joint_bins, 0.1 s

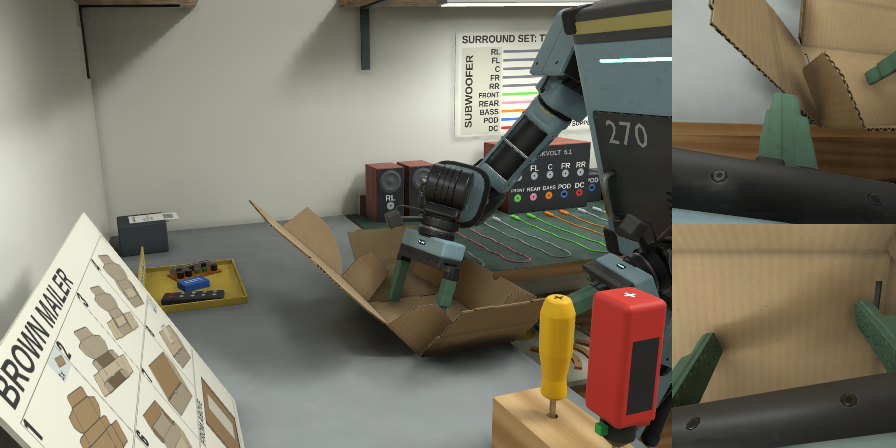R joints 44 28 -48 115 27 -94 -141, 437 -128 838, 33 9 -94, 26 -97 0, 110. L joints 60 33 -114 136 -40 -101 95, 311 88 889, 91 -17 -37, -19 -98 0, 0. Torso joints 478. Base. Camera 819 807 1230, -25 -94 -24, -96 26 -3

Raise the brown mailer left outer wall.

128 128 128 128 128 127 128 255 125 128 132 129 127 127 125 1 128 128 128 128
